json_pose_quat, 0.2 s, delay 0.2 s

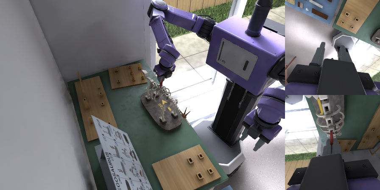R 426 -206 1046, -5 -30 -95, 99 -14 0, 6. L 459 319 1150, 0 0 -100, 0 -100 0, 40. Base. Camera 967 418 1822, -38 -56 -74, -80 59 -4
{"right": {"position": [0.426, -0.206, 1.046], "rotation": [0.101, 0.744, 0.650, -0.119], "gripper": 0.006}, "left": {"position": [0.459, 0.319, 1.150], "rotation": [0.001, -1.000, -0.001, 0.000], "gripper": 0.040}, "base": [0.000, 0.000, 0.000]}

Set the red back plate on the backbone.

{"right": {"position": [0.427, -0.206, 1.036], "gripper": 0.002}}
